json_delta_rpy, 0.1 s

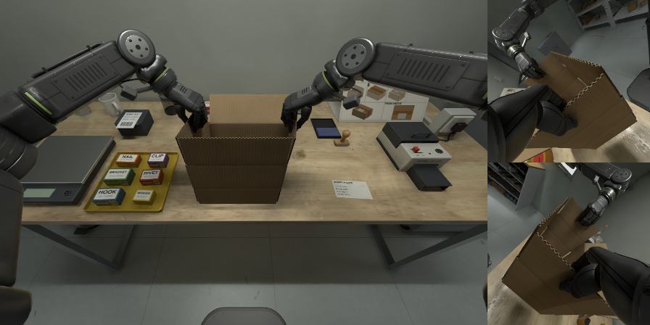R 546 -131 1148, 3 0 -100, 17 98 0, 0, tips 13 32 105, 18 41 105, 2 41 105, -10 41 101, -23 40 92. L 544 132 1151, 3 0 -100, 17 99 0, 0, tips 13 -32 104, 18 -42 105, 3 -43 104, -11 -44 102, -23 -43 92. Base. Head 0 49. Camera 134 0 1478, 66 0 -75, 0 -100 0

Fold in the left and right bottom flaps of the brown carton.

{"left": {"position": {"x": -0.5, "y": -0.3, "z": -0.3}, "rotation": {"roll": 0.0, "pitch": 0.4, "yaw": -0.3}}}
